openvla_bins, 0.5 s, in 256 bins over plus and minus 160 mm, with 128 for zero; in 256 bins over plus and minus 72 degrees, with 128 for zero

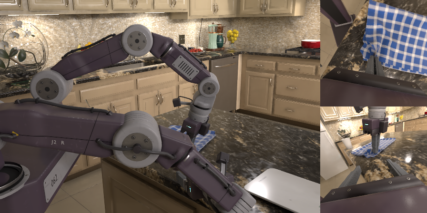R 103 199 893, -21 -2 98, 98 -8 20, 88. L 87 163 1042, -23 88 41, 49 -26 83, 3. Camera 480, -3 -96 -28

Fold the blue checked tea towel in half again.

127 128 128 128 128 128 205 117 96 139 102 141 87 0
